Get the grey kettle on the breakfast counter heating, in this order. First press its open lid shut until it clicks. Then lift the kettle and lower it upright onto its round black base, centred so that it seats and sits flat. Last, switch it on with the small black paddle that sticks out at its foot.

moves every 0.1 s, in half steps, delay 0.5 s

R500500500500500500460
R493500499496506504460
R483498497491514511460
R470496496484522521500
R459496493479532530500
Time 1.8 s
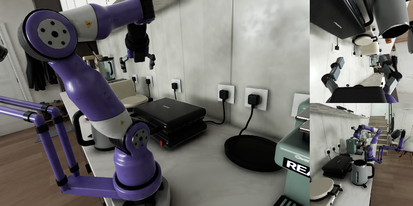C518 R478513398484570570402497480082

R451494493474540534460
R446494491473542535460
R444496491473542535460
R439496492473542535460
R436496492476542535500
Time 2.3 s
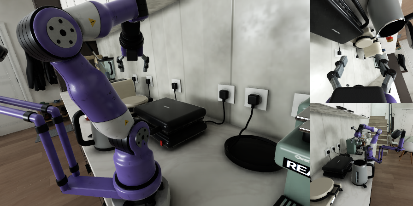C518 R474512398485574566401487491071

R434498492476542535500
R429500494474544534500
R428502495476544532500
R424506497477544531500
R421508499477546531500
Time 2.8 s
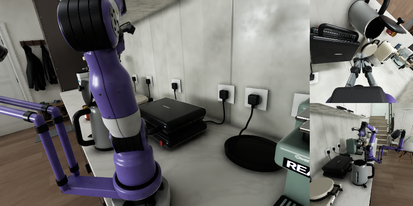C518 R457511395482585550419458541000

R421512502477548531500
R421518508479548530500
R421524513480548528500
R422528518480550528500
R436528521484542524500
